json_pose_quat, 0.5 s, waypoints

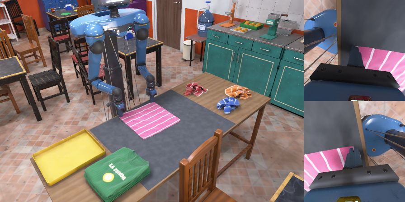R 260 -195 813, 5 0 -100, -100 7 -5, 2. L 274 138 813, 5 0 -100, 100 -3 5, 0. Base. Camera 1628 -954 1981, -65 52 -56, 64 76 -3
{"right": {"position": [0.260, -0.195, 0.813], "rotation": [0.018, -0.681, 0.732, -0.020], "gripper": 0.002}, "left": {"position": [0.274, 0.138, 0.813], "rotation": [0.017, 0.719, 0.695, 0.017], "gripper": 0.000}, "base": [0.000, 0.000, 0.000]}

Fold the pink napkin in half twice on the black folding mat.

{"right": {"position": [0.259, -0.196, 0.812], "rotation": [0.017, -0.681, 0.732, -0.018], "gripper": 0.000}, "left": {"position": [0.274, 0.138, 0.819], "rotation": [0.002, 0.719, 0.695, 0.007], "gripper": 0.009}}
